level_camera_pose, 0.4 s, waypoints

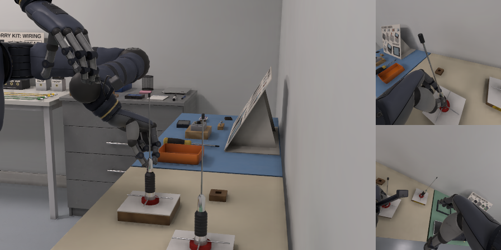R -222 102 836, 0 100 0, 89 0 -45, 96, tips 15 -12 123, 21 106 124, 4 106 125, -13 107 122, -28 104 102. L -86 319 993, 28 90 -33, -76 0 -64, 3, tips 15 -33 124, 16 -59 125, 6 -44 74, -10 -40 66, -21 -39 60. Camera 450, 0 23 97, 100 -1 0
R445525459500600500589500455096t500500500i500500500m500500500r500500500l500500500 L479580498528590467424500436003t500500500i500500500m500500500r500500500l500500500

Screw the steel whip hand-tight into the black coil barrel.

L479580498522590463414500449000t502482494i503516494m500500495r500500495l501499495
